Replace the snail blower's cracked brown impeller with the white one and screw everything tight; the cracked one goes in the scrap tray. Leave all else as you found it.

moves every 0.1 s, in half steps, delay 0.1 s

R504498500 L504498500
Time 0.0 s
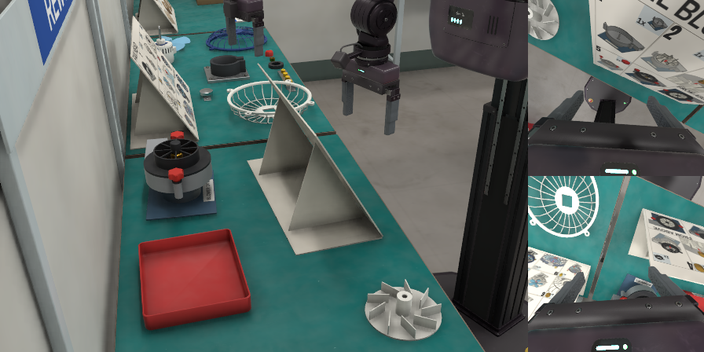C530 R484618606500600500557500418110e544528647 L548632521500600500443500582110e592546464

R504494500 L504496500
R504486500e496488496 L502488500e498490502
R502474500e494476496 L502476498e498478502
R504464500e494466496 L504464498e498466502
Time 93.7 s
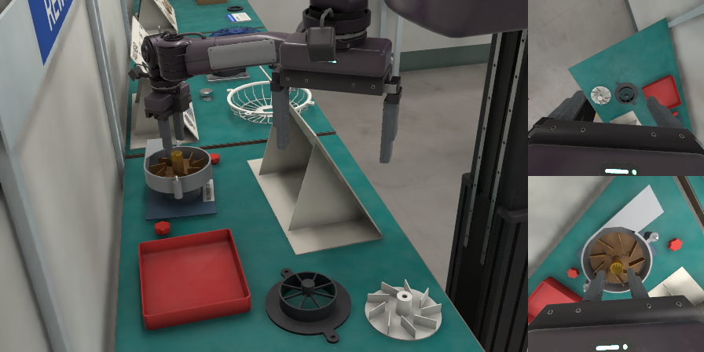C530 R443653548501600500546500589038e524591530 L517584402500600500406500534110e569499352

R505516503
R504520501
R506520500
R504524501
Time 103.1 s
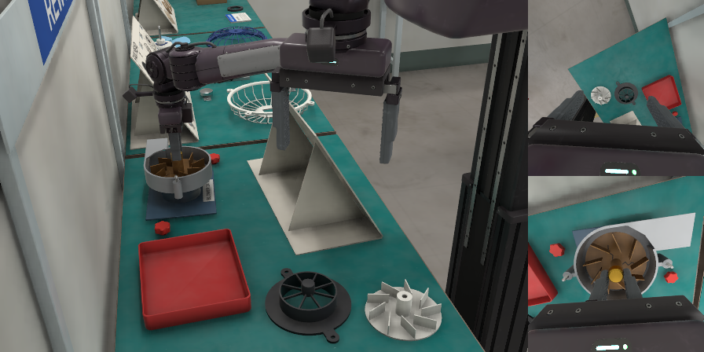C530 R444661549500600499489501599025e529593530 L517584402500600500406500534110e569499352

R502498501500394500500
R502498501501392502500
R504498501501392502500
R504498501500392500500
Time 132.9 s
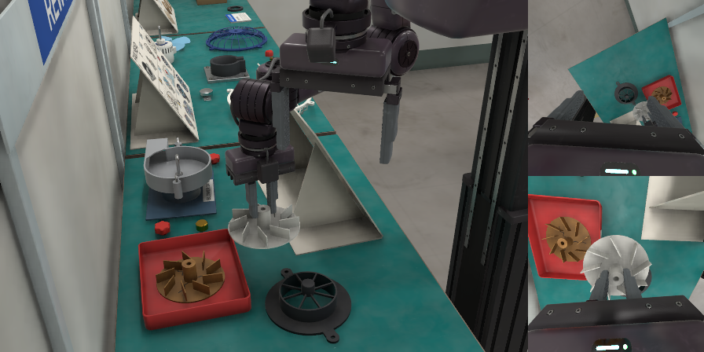C530 R488651474500600500593500538024e557597530 L517584402500600500406500534110e568499352

R426500581
R438500592
R446496598
R451496602501502502500
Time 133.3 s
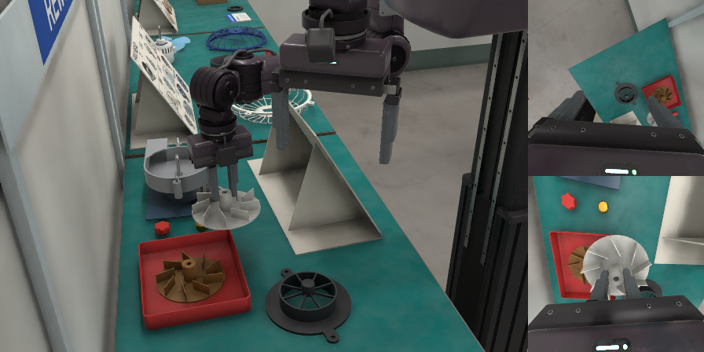C530 R472651492501600500593499537024e553597527 L517584402500600500406500534110e568499352

R452496604
R448496603
R447496602
R447500602500502500500
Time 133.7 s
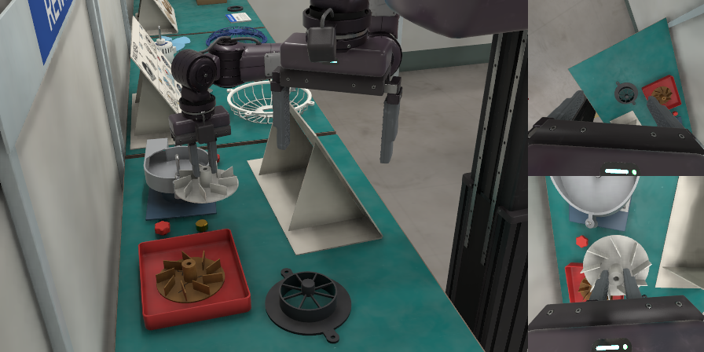C530 R461651514500600500593500536024e547597527 L517584402500600500406500534110e568499352

R450502605
R452502604
R455502601
R459498587
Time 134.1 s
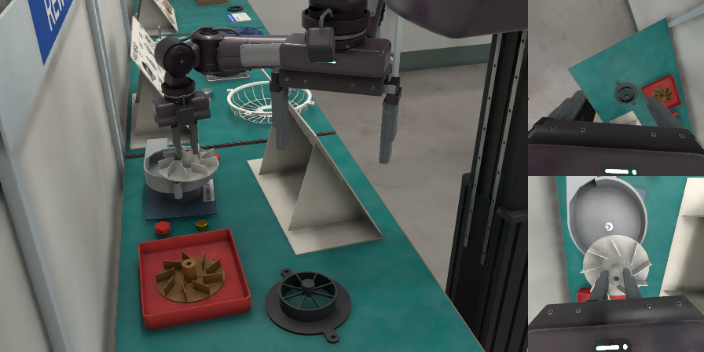C530 R450651537501600500593500536024e535595532 L517584402500600500406500534110e569499352

R464494569501502502500
R480494539
R495496512
hold
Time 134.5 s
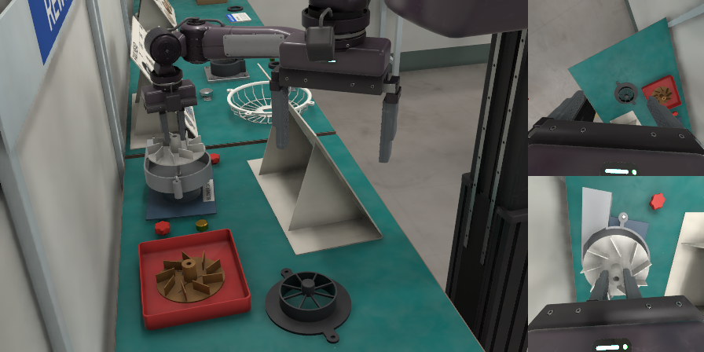C530 R443651549500600499594500535024e530593536 L517584402500600500406500534110e569499352

hold
hold
hold
R502502501
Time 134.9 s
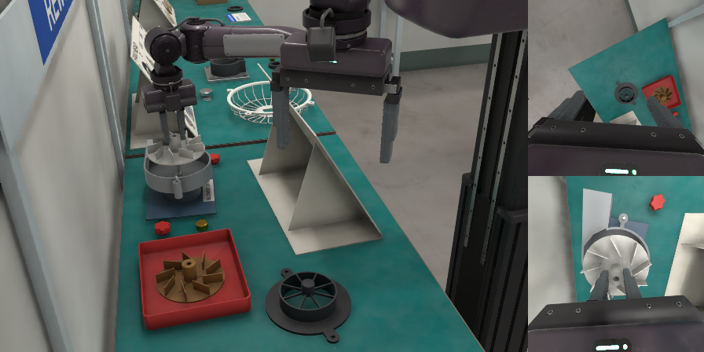C530 R443651549500600500594500535024e530593536 L517584402500600500406500534110e569499352

R502508501
R502526501
R502544499
R502550499
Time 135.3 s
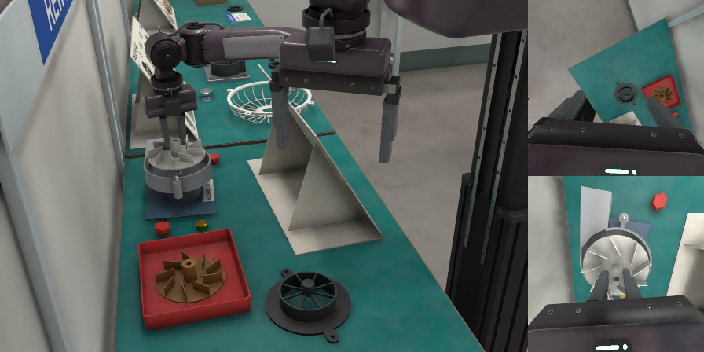C530 R443657549500600500594500535024e530593539 L517584402500600500406500534110e568499352

R504546499
R504536499
R504528499
R504516499
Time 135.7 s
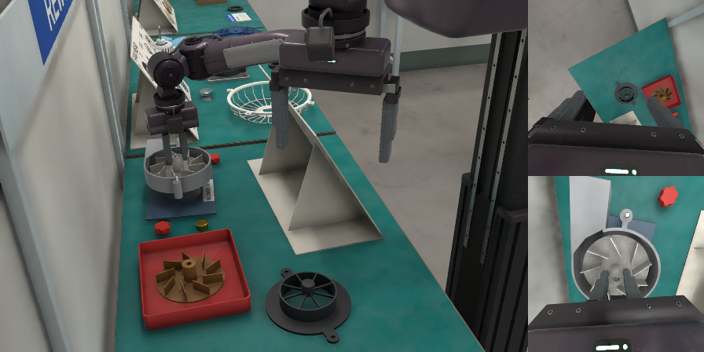C530 R443666549500600500594500535024e529592543 L517584402500600500406500534110e568499352

hold
hold
hold
R504506499499500498516
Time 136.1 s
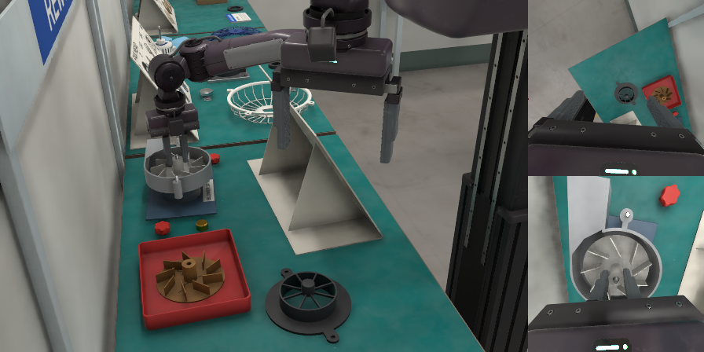C530 R443666549500600500594500535024e529592543 L517584402500600500406500534110e568499352

hold
hold
hold
hold
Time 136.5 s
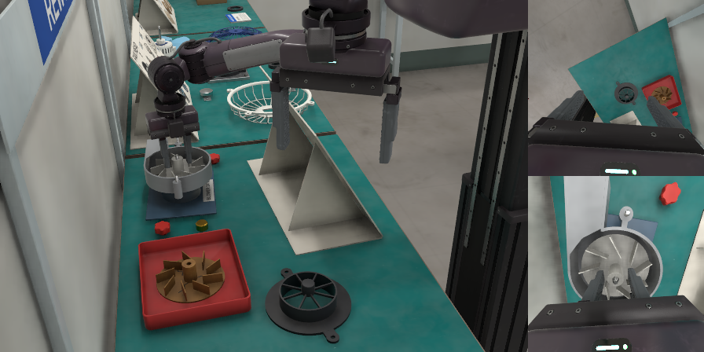C530 R443667549501600500594499535040e529592543 L517584402500600500406500534110e568499352

hold
hold
hold
R502494499500500500503e500500494
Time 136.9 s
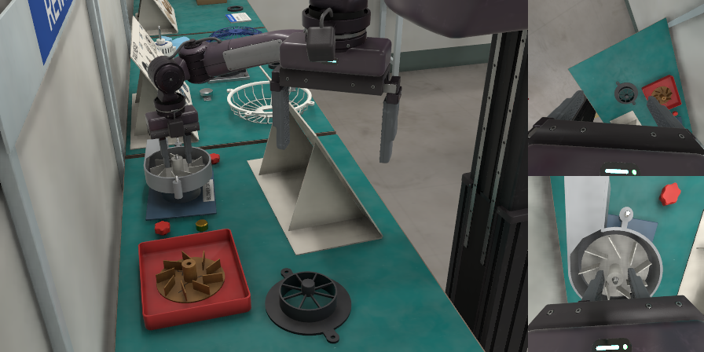C530 R443667549500600500594500535040e529592543 L517584402500600500406500534110e569499352

R502476499
R503458497500496500500
R507452489501480502500
R516454476500464500495
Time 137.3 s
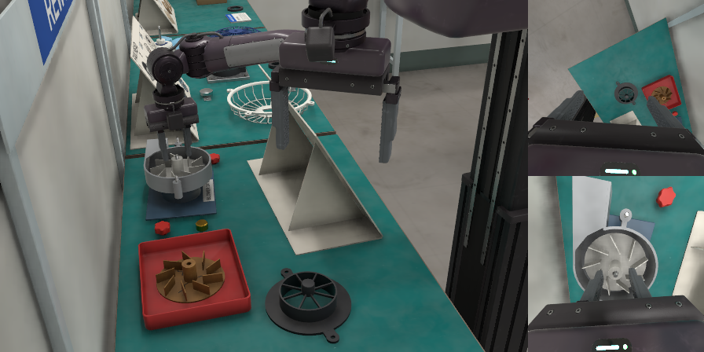C530 R444661548500600500593500538043e530593540 L517584402500600500406500534110e568499352

R527464452500456500500
R537480428500454500500
R542498416500454500505
R540512411499454498500
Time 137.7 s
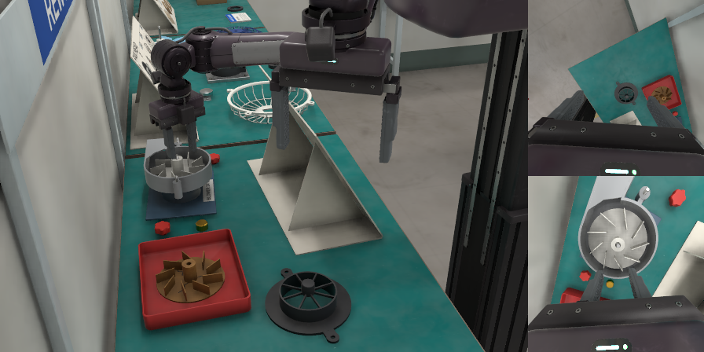C530 R450654536500600500575500566039e535595535 L517584402500600500406500534110e568499352

R539534413499454498500
R533552423498456501500
R526568440498456501500
R521580458498454501500e481492541
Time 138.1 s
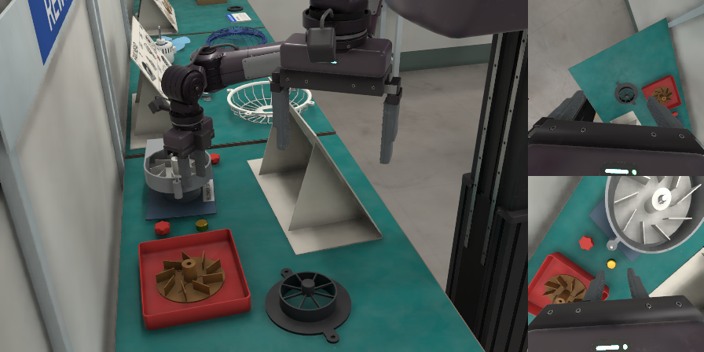C530 R458665516500600501544500590038e539595538 L517584402500600500406500534110e568499352

R515576479498454501500
R508562493498460501500
R504534501500476500500
R502510501
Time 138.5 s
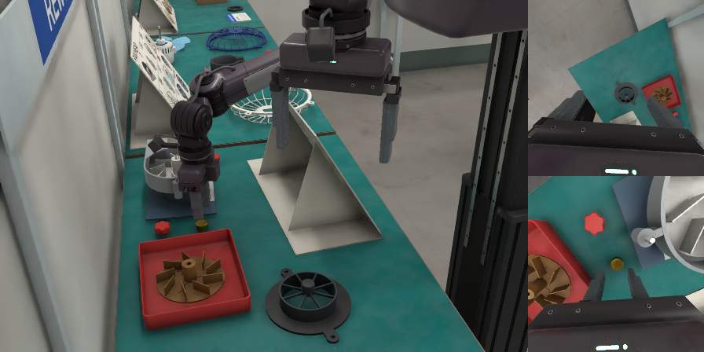C530 R460679513500600500517499598038e534593545 L517584402500600500406500534110e568499352

hold
R502498501498500501500
hold
hold
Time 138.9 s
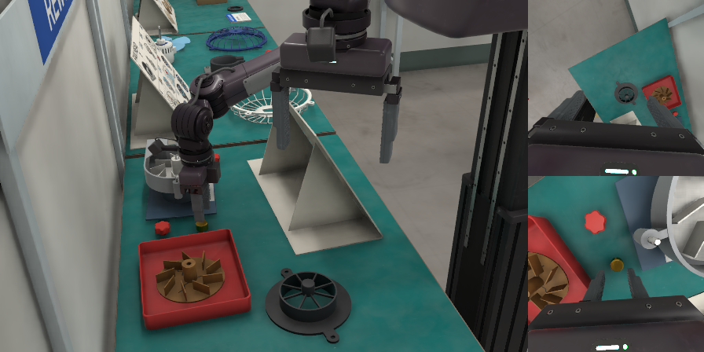C530 R460679513500600500517500599038e534593545 L517584402500600500406500534110e568499352

R497508505
R494516508
R496518507
R497520505
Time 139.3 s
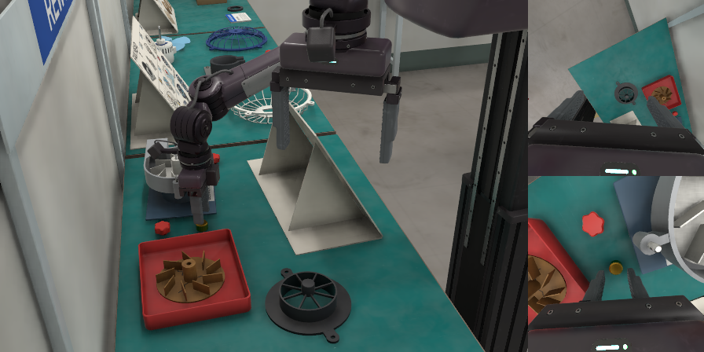C530 R459682514500600500517500599038e533593545 L517584402500600500406500534110e568499352

R499526504
R501528504
R501518502
hold
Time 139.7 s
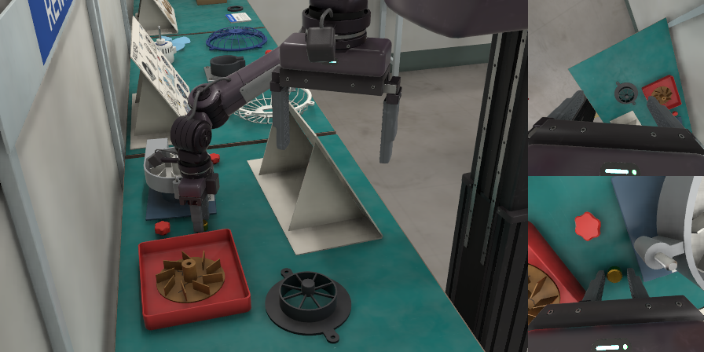C530 R459687515500600500517500599038e530592545 L517584402500600500406500534110e568499352

hold
R502498501500500500462
hold
hold
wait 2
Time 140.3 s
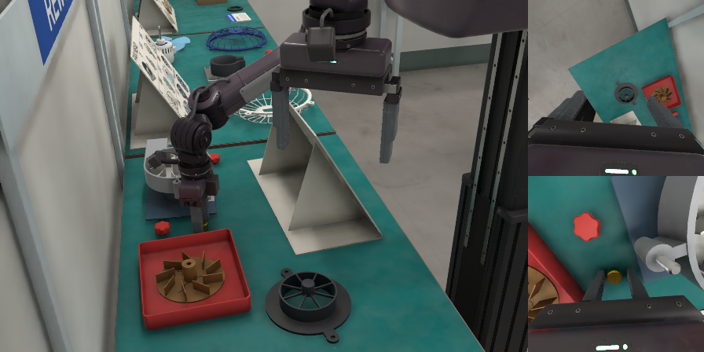C530 R458687515500600500517500599028e530592545 L517584402500600500406500534110e568499352

R502500501
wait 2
R502492501
R501480502500498500500
R499454504500490500500
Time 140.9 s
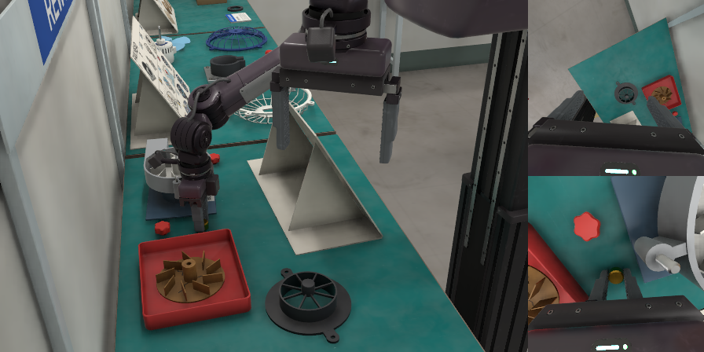C530 R459686515500600500517500599026e531592545 L517584402500600500406500534110e568499352

R500428508500480500500e515504502
R496406516500476500500e514506490
R490398524500476500500e501506475
R478402544500476500500e482502462
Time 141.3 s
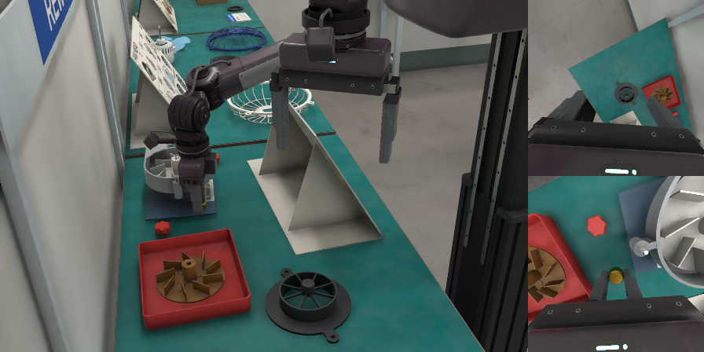C530 R458669517500600500502500600026e534593544 L517584402500600500406500534110e568499352

R467414564499474498500e471498446
R463436586501474498500e468494455
R465460598502476499500e467490487
R465482600500476500500e466486525
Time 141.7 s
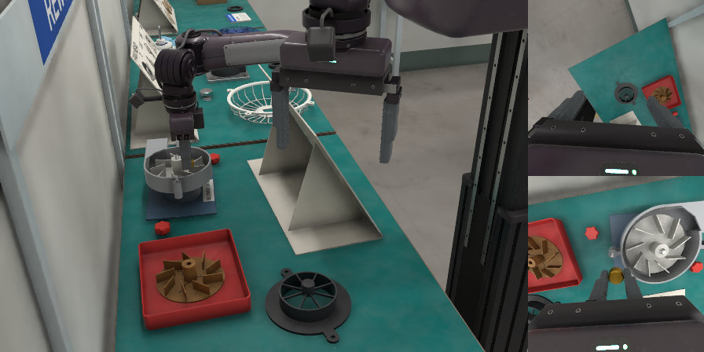C530 R451654530500600500486500599026e530593536 L517584402500600500406500534110e568499352

R465500592500476500500e464480555
R472522565500476500500
R484538536501476502500
R496528514501486502500
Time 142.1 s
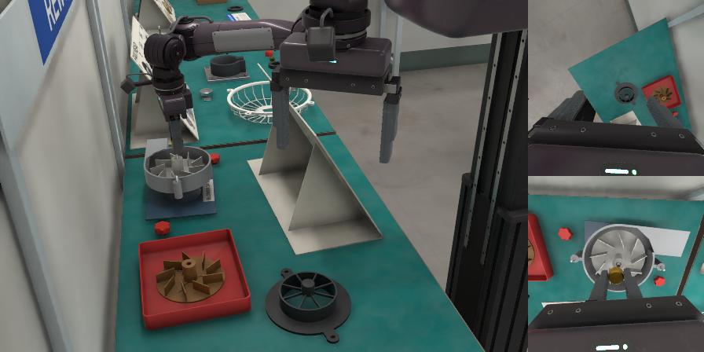C530 R443656549501600500466500594026e523588549 L517584402500600500406500534110e569499352

hold
R503498497
hold
hold
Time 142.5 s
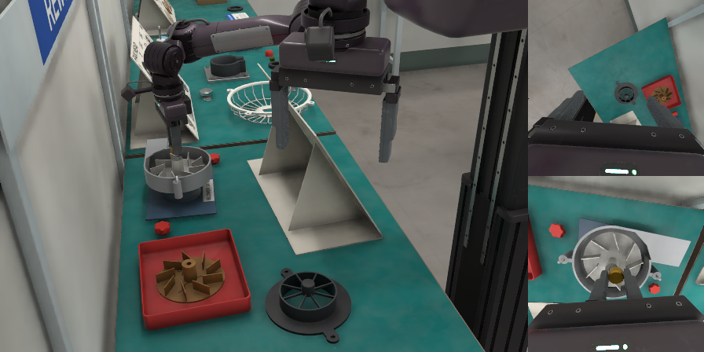C530 R443658550500600500462500593026e523588550 L517584402500600500406500534110e569499352

hold
hold
R504498499
hold
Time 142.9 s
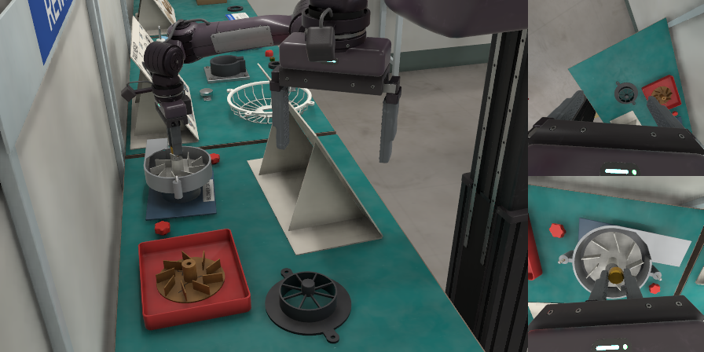C530 R443659550500600500462500593026e523588550 L517584402500600500406500534110e568499352

hold
hold
R502498493
R500500487
R501500489
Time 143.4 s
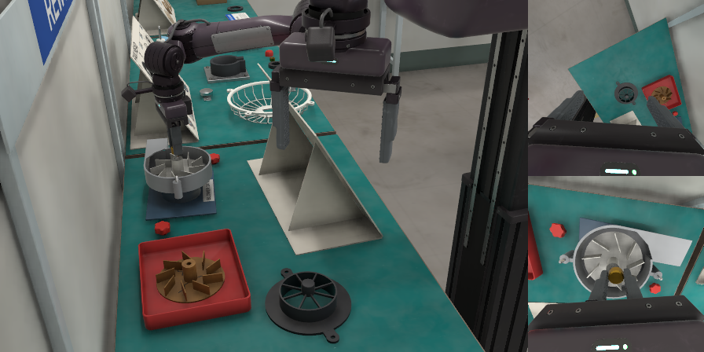C530 R443659549500600500462500593026e523588550 L517584402500600500406500534110e568499352

R502502493
R503506497
R504510501500506500500
R504508501500544500500
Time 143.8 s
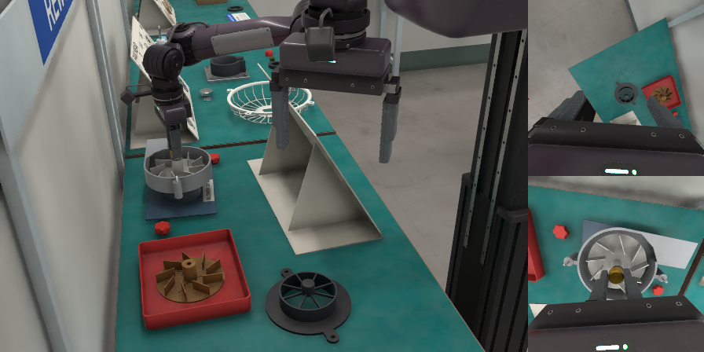C530 R443659548500600500462500593026e523588550 L517584402500600500406500534110e568499352

R504508499500584500500
R506508498499602498500
R505508496498606499500
R505508496498606501500
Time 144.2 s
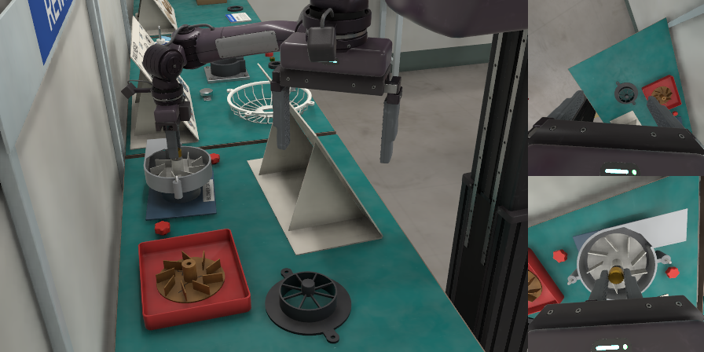C530 R443659548500600500522500597026e527591544 L517584402500600500406500534110e568499352

R508508498500606500500
R506508498500606500500
R506508498499608498500
R506506498499606498500
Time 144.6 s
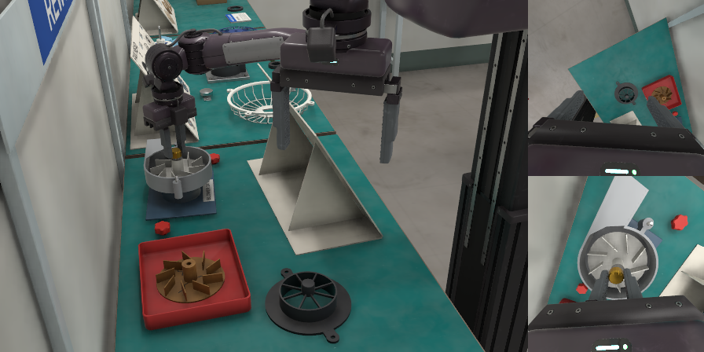C530 R443659548500600500585500552026e530593539 L517584402500600500406500534110e568499352

R506506498500606500500
R504508501500606500500
R504508499499606498500
R506508498499606498500
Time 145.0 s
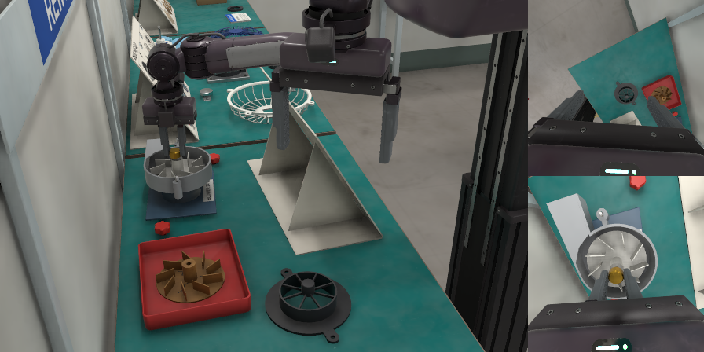C530 R443659548500600500597500475026e532594535 L517584402500600500406500534110e568499352

R506510498500608500500
R506510498500606500500
R506510498498606499500e485496479
R504510501498606499500e479494477
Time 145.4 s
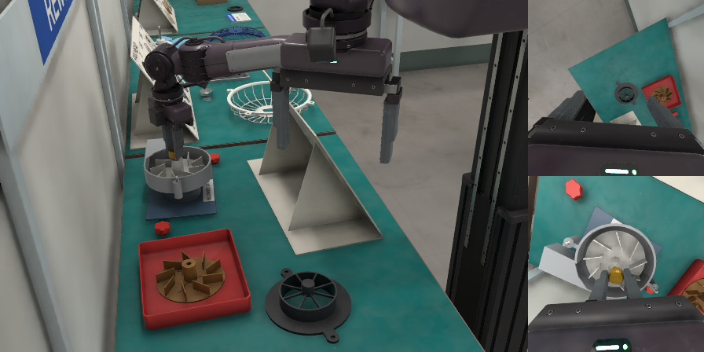C530 R443659547499600500550501413026e531594532 L517584402500600500406500534110e568499352

R504510501499606498500
R506510500499606498500
R506510500499606498500
R508508500499608498500
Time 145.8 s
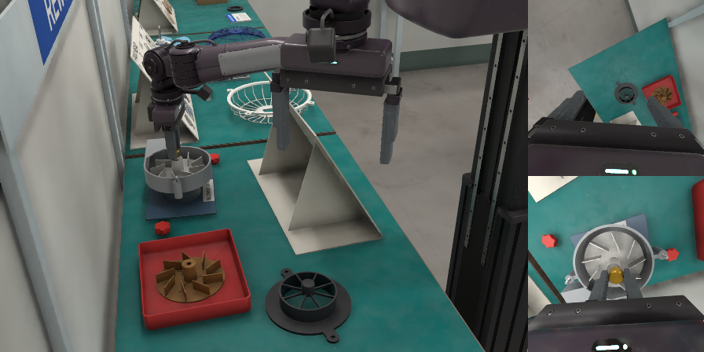C530 R442659547499600500483500402026e528593530 L517584402500600500406500534110e568499352

R509508502498608499500
R506508500498606499500
R504508501499606498500
R506508500499606498500
